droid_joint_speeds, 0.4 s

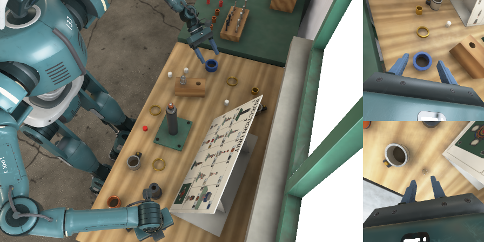R joints 70 47 -87 75 -100 75 -109, 524 -320 56, 0 1 -100, 68 74 0, 37. L joints 42 85 -82 90 -21 18 -89, 449 454 60, 65 -37 -67, -50 -86 -1, 73. Torso joints 406. Base. Camera 682 -443 1032, -20 47 -86, 93 36 -2

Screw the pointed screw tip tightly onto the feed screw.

[-0.01, -0.01, -0.01, -0.01, -0.01, -0.01, -0.03, 0.66, 0.00, 0.00, 0.00, 0.00, 0.00, 0.00, 0.00, 0.34, 0.000, 0.000, 0.000, 0.000]
